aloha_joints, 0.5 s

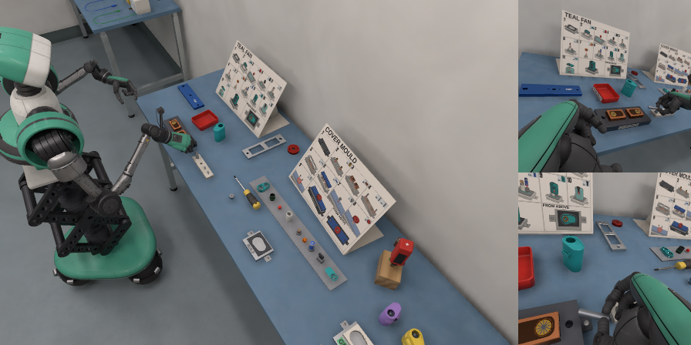R joints 13 19 -20 121 -3 -84 69, 506 -154 58, 23 31 -92, 81 -59 0, 0, tips 18 36 106, 19 56 108, 7 44 68, -10 41 60, -22 40 55. L joints -17 32 20 134 81 -65 24, 371 175 149, -7 -81 -58, -100 8 0, 30, tips 15 -16 125, 15 -78 125, 6 -44 75, -10 -40 66, -22 -39 60. Torso joints 254. Base. Camera 187 -1270 1237, 34 54 -77, 85 -52 1
[-0.297, 0.565, 0.355, 2.343, 1.419, -1.131, 0.424, 0.31, 0.015, -0.016, 0.125, 0.015, -0.078, 0.125, 0.006, -0.044, 0.075, -0.010, -0.040, 0.066, -0.022, -0.039, 0.060, 0.234, 0.335, -0.353, 2.105, -0.046, -1.464, 1.211, 0.00, 0.018, 0.036, 0.106, 0.019, 0.056, 0.108, 0.007, 0.044, 0.068, -0.010, 0.041, 0.060, -0.022, 0.040, 0.055, 0.254, 0.000, 0.000, 0.000]

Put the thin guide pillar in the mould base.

[-0.297, 0.565, 0.355, 2.343, 1.420, -1.131, 0.424, 0.32, 0.015, -0.016, 0.125, 0.015, -0.078, 0.125, 0.006, -0.044, 0.075, -0.010, -0.040, 0.067, -0.021, -0.039, 0.060, 0.280, 0.392, -0.328, 2.051, 0.162, -1.363, 1.027, 0.00, 0.019, 0.038, 0.105, 0.019, 0.054, 0.107, 0.007, 0.044, 0.067, -0.010, 0.041, 0.060, -0.021, 0.040, 0.054, 0.254, 0.000, 0.000, 0.000]
